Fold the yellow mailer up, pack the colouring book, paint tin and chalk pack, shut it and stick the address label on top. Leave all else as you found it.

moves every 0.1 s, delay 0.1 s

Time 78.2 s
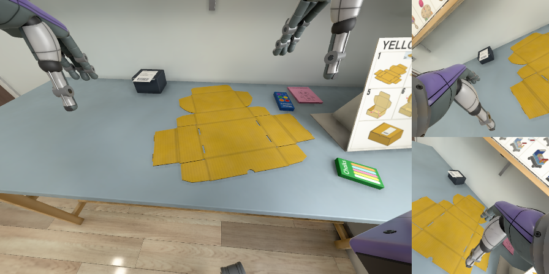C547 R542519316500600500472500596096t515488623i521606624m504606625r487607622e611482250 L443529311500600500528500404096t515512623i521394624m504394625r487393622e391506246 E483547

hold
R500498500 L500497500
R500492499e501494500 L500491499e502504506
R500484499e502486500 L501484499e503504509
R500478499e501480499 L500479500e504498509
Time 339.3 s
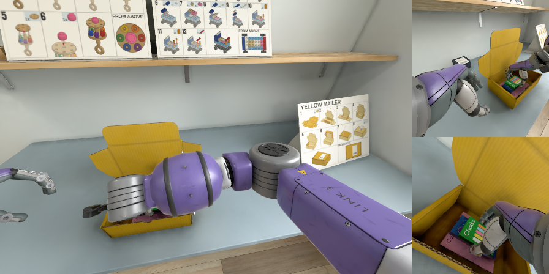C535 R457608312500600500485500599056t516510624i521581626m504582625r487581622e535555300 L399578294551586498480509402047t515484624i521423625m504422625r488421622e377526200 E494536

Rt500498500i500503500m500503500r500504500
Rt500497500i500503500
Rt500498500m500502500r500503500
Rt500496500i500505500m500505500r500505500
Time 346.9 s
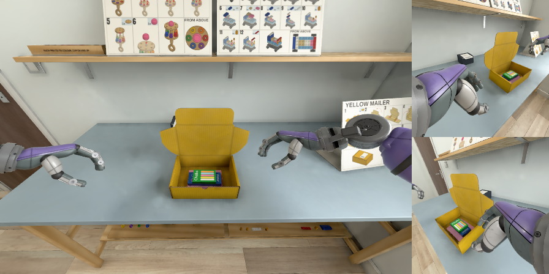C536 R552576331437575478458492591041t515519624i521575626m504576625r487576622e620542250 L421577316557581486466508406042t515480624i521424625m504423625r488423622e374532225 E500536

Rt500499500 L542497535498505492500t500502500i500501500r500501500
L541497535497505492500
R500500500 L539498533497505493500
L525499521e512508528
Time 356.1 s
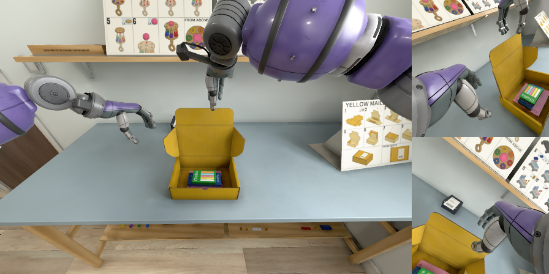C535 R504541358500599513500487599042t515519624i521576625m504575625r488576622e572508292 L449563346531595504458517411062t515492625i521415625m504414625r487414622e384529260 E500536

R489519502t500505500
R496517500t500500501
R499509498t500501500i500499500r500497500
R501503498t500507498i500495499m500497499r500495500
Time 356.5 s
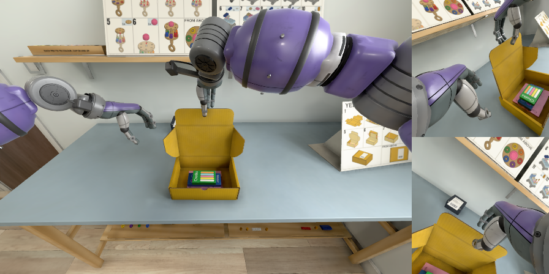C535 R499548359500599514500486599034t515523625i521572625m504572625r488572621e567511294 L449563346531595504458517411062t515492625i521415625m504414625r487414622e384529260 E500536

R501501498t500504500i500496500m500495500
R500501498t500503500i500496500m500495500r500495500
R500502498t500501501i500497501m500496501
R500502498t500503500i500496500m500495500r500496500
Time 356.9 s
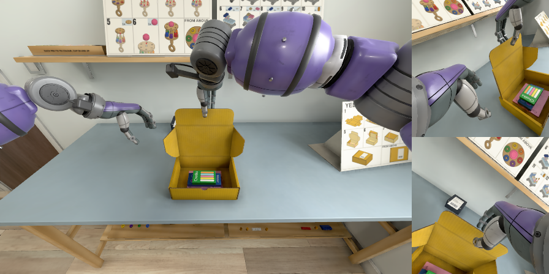C535 R499548358500599514500486599024t515527624i521567625m504567625r488566622e568511294 L449563346531595504458518411062t515492625i521415625m504414625r487414622e384529260 E500536

R500501498t500503500i500495500
R500501498t500504500i500495500m500495500r500496500
R500501498501500500500t500504500i500496500
R500500498t500504500i500496500m500496500r500496500
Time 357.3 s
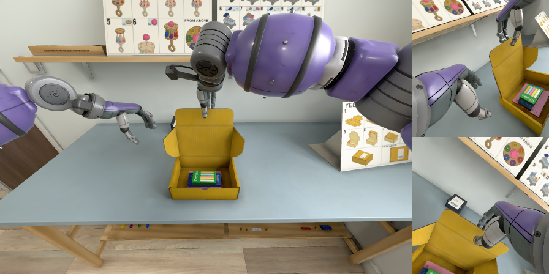C535 R499549357500599514500486599015t515531624i521562625m504561626r488562622e568511294 L449563346531595504458518411062t515492625i521415625m504414625r487414622e384529260 E500536

R500500498501500500500t500501500i500499500m500499500
Rt500507498i500495499m500497499
R500500499t500501500i500499500m500499500
Rt500506499i500496499m500497499
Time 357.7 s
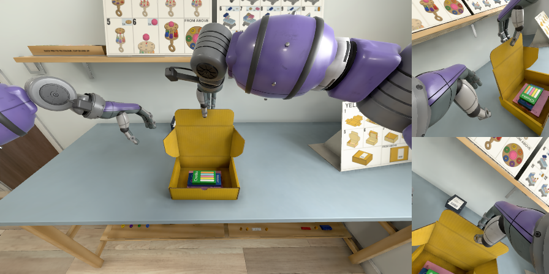C535 R499549357500599516500484599006t515537623i521558625m504558625r488559622e569511294 L449563346531595504458518411062t515492625i521415625m504414625r487414622e384529260 E500536

Rt501510497i500494498m500497499
Rt500498501i500501500m500501500
Ri500503501
Rt500499500i500500501m499500500r500495500
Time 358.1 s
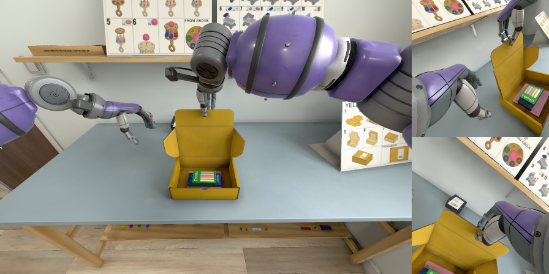C535 R499549356500599515500485599003t516539624i521557625m504557625r488559622e569511294 L449563346531595504458518411062t515492625i521415625m504414625r487414622e384529260 E500536

R500500499501500500500t500508498i500495499m500497499r500498500
R500500498t501513495i500492497m500495498r500494500
R500500497501500500500t499499501i500498500m500496500
R500501489503500500500t500499500i500499500m500501500r500499499
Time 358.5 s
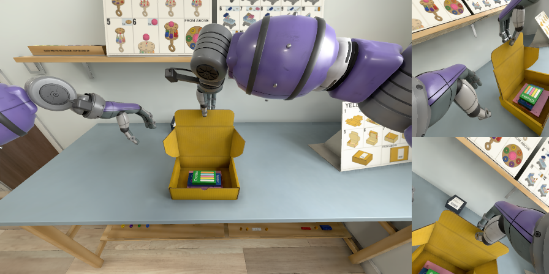C535 R499549356500599516500484599000t515541623i521555625m504555624r488555622e569511294 L449563346531595504458518411062t515492625i521415625m504414625r487414622e384529260 E500536

R500503474506500500500t501508497i499495498m500500499r500497499
R500506465510500500500t502517493i499492496m500498498e514496494
R500509464512500500500t502517493i499491496m500496498r500498499
R500510469514500500500r501496498
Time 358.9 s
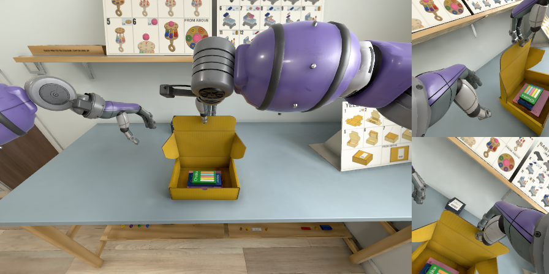C535 R499550345500596529500471596000t515541623i521554625m504555624r487555622e574510292 L449563346531595504458517411062t515492625i521415625m504414625r487414622e384529260 E500536

R500510480515501500500t502515494
R500511485517501499500r500497499
R500511486518500499500r500497499
R500512488516500500500e492507505
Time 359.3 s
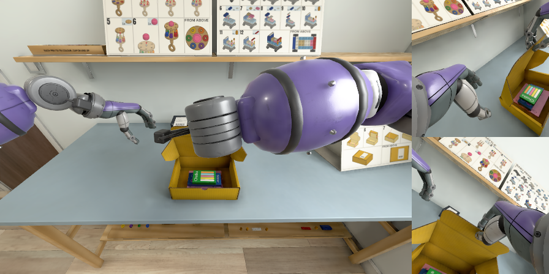C535 R499553336500585552500448585000t515542623i520554625m504555624r487555622e574512292 L449563346531595504458518411062t515492625i521415625m504414625r487414622e384529260 E500536

R500514491514500500500
R500516492513500500500
R500517493512501500500
R500519495511501499500
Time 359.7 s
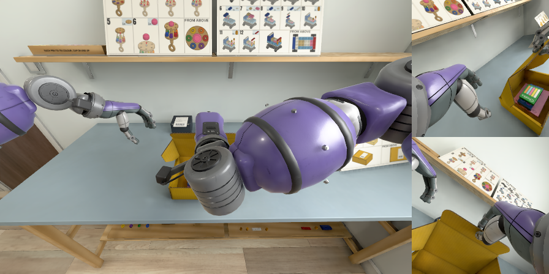C535 R499556332499571570500430571000t515542622i520555625m504556624r487555622e571516295 L449562346531595504458518411062t515492625i521415625m504414625r487414622e384529260 E500536

R500520497510501499500
R500518499t501507497i500495498m500498499r500498499e490509505
R500513501498500499500t500501500i500500501m500500501r500501500
R499508501495500499500t500500499i500501500m500501500
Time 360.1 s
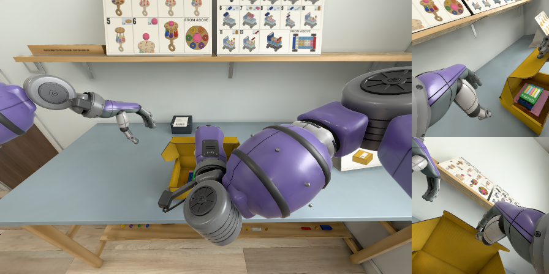C535 R499561330500562578500422562000t515540623i520555624m504556624r487555622e565520297 L449562346531595504458517411062t515492625i521415625m504414625r487414622e384528260 E500536

R499506500493500500500t500500499i500502500m500502500r500503500
R499506499493500500500t500502499i500499499m500500499r500501500
R499505498493500499500t500501500i500500499m501500500r500501500
R499505498493500499500t500494500i500505499m500505500r500506500
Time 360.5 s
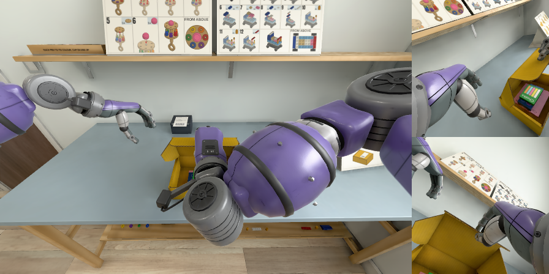C535 R499562328499568573500427568004t515539623i520558625m503559624r487557622e566521297 L449562346531595504458518411062t515492625i521415625m504414625r487414622e384528260 E500536

R498505498493500500500t500490501i500507500m500506501r500506499
R498506498493500500500i500506500m500506500r501510499
R499506499494500499500t500493501i501505500m501505500r501509499
R500506499494500499500t500494501i501506500m501505500r501508500
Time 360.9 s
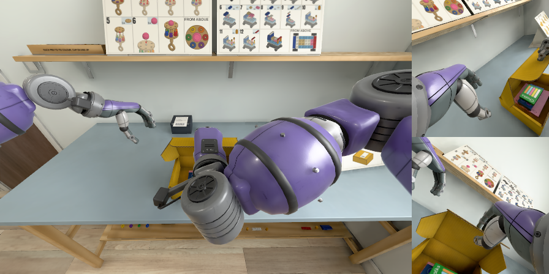C535 R499564327499574567500433574023t515530624i520567625m503569625r488567621e567521297 L449562346531595504458518411062t515492625i521415625m504414625r487414622e384528260 E500536

R499507499494500499500m501504500r500502501
R499507499494500499500t500495500i501504500m500504500r500501501
R499507500494500500500t500496500e501498500
R500508500494500500500t500495500i500503500m500503500r500503500e501499499
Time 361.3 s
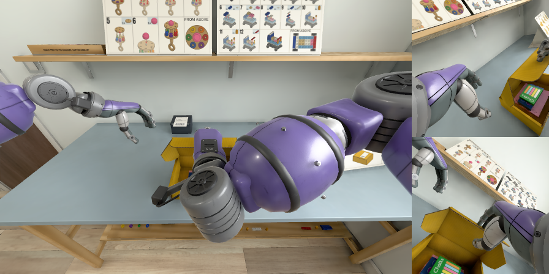C535 R499565325500579562500438579036t515524624i521575625m504576625r488572622e568521296 L449562346531595504458518411062t515492625i521415625m504414625r487414622e384528260 E500536

R500507499494500499500
R500507500495500499500m500500501r499502500
Ri500499500m500498501
Ri500498500m500496501
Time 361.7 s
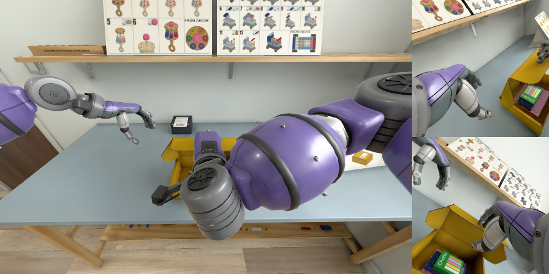C535 R499567325500582557500443582043t514520624i521578625m504579625r487575622e569522296 L449563346531595504458518411062t515492625i521415625m504414625r487414622e384529260 E500536

Rr500499500
Ri500497500m500495500
Rm500495500
R500504501497500500500t501497500i500501500m500497500r500503500
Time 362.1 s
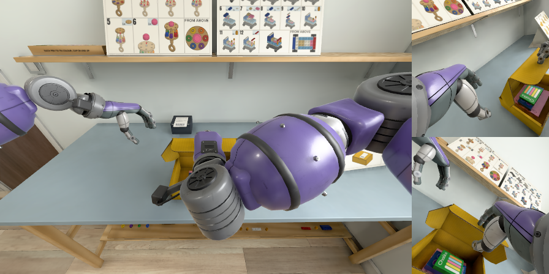C535 R499567325500582557500443582042t514520624i521576625m504578626r487575622e569522296 L449563346531595504458518411062t515492625i521415625m504414625r487414622e384529260 E500536

R500506500495500500500
R501508500493500499500t500495500i500504500m500500499r500505500
R501510500491500499500
R501510500491501500500t500496500i500504500m500500499r500504500
